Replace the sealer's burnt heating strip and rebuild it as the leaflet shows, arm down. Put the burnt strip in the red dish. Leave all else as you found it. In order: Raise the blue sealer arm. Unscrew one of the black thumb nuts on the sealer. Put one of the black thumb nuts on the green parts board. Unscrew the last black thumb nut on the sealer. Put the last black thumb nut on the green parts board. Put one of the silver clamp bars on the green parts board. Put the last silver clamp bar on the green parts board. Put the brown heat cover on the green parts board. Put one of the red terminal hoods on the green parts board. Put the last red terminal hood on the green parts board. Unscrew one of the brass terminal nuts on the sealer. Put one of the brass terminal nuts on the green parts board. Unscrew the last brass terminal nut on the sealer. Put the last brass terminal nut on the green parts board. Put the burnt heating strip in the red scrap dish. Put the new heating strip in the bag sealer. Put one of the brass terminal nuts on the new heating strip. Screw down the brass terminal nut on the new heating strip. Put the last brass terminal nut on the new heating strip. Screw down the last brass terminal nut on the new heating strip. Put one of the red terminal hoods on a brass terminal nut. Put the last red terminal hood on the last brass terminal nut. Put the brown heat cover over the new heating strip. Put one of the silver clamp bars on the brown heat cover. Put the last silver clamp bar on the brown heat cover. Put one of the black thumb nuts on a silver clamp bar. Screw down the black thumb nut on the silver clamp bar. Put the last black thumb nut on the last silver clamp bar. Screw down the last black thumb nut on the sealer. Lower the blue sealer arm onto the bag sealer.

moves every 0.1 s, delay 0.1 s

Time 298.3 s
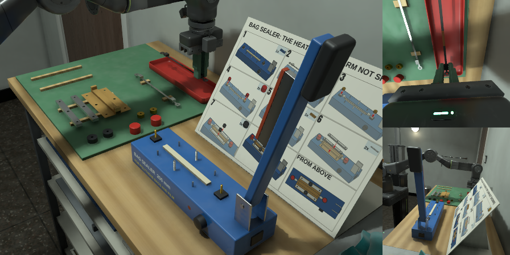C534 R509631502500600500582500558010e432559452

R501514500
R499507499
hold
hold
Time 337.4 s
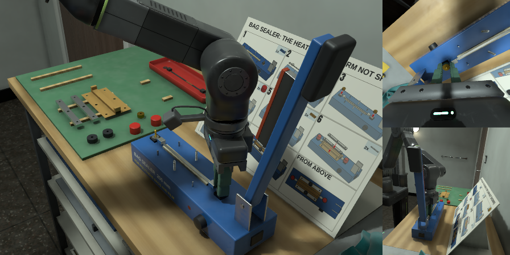C534 R515628385500600500501500600017e436519392

R499499500500552500500
R499499499500552500500
R499499499501552500500
R499499499501552500500
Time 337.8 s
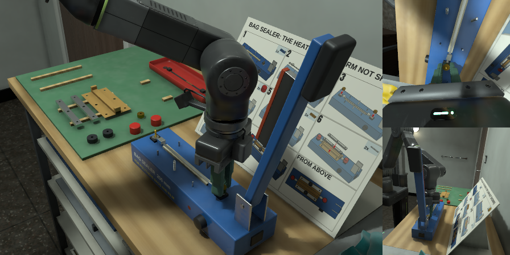C534 R515628385500600500571500571017e436519392

R499499499500552500500
R499499499500552500500
R499499499500551500500
R499499499500551500500
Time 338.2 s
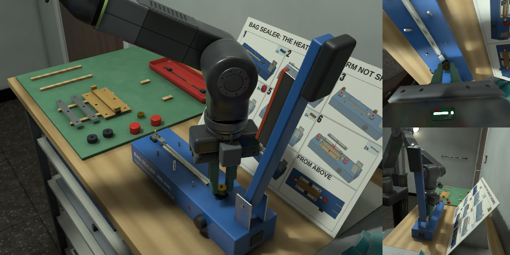C534 R515628385500600501600500502017e436519392

R499499499500552500500
R499499499500552500500
R499499499500552500500
R498499499500549500500
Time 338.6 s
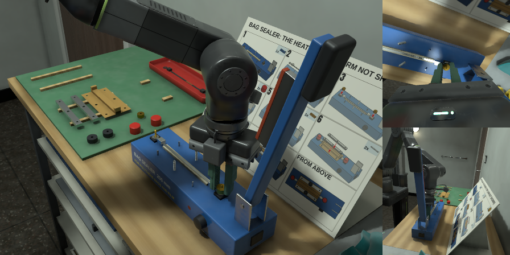C534 R515628385501600500573500432017e436519392

R498499499500538500500
R498499499501525500500
R498499499501514500500
R498499499500507501500
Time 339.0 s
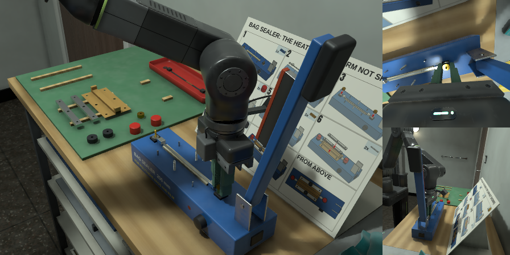C534 R515628385501600501539500408017e436519392

R498499499500503501500
hold
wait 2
R498498500500500500515
R498498500500500500512
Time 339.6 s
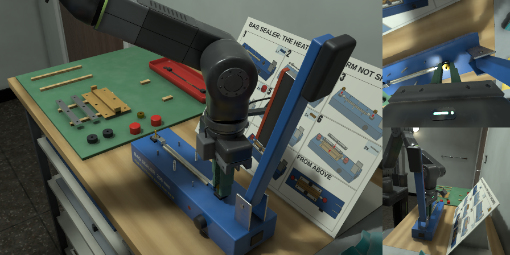C534 R515628385501600501536500407017e436519392

hold
hold
R499499500500497500500
R499500500500490500500
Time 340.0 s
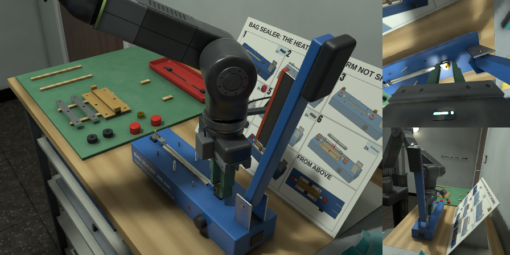C534 R514628385501600501537500407029e436519392

R499500500500480500500
R499499500500465500500
R499499500500454500500
R499499499500449500500
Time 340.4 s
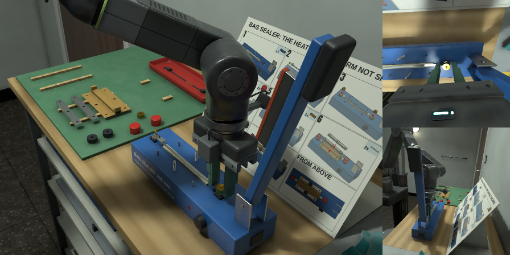C534 R514628385500600501575500434029e436519392

R499499499500448499500
R499499500500448499500
R498499500499448500500
R499499500499447500500
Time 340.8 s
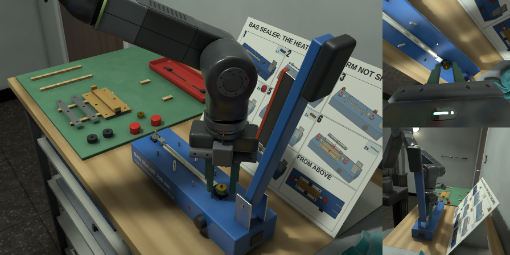C534 R514628385500600500600500506029e436519392

R499500500500447500500
R499500500500448500500
R499499500500448500500
R499499500500448500500
